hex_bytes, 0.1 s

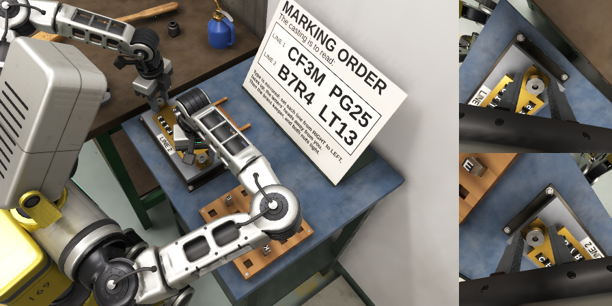R -85 858 526, 1 100 0, -100 1 -8, 38. L -210 861 712, 0 100 0, 46 0 89, 38. Base. Camera 912, -2 85 53, 100 2 0

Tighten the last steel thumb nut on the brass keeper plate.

8008008007FB7FD7F7FFD8008008008018017F7FFF800800800
